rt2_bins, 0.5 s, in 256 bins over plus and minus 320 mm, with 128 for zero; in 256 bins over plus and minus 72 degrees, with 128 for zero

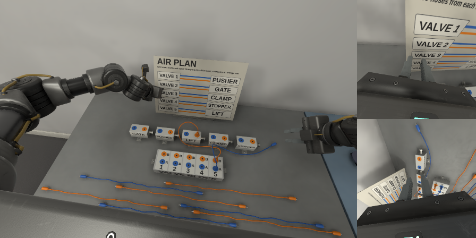R 471 -345 246, 42 29 -86, -86 -18 -48, 22. L 671 187 205, 69 -15 -71, -21 -98 0, 22. Base. Camera 123 10 752, 59 8 -81, 14 -99 0

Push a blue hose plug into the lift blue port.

0 128 128 128 128 128 128 203 128 128 128 128 128 128 204 102 128 128
